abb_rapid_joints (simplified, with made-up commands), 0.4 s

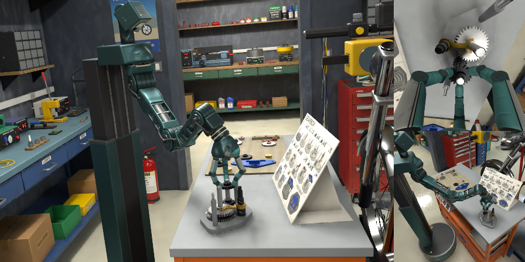R joints 28 50 76 20 -91 154, 604 -242 117, 0 -1 -100, -100 -6 0, 36, tips 0 -23 150, 24 14 151, -24 14 151. Torso joints 658. Base. Camera 1264 -1413 633, -53 81 -24, 85 53 -9
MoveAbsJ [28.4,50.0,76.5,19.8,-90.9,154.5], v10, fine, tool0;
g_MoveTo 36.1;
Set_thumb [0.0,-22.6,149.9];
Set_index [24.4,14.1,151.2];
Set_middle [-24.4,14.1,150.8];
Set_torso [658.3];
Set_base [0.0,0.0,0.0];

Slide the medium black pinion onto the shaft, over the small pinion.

MoveAbsJ [28.4,46.3,74.7,19.8,-85.7,152.6], v150, fine, tool0;
g_MoveTo 20.7;
Set_thumb [0.0,-8.0,143.1];
Set_index [-0.7,0.0,137.6];
Set_middle [0.4,0.2,137.4];
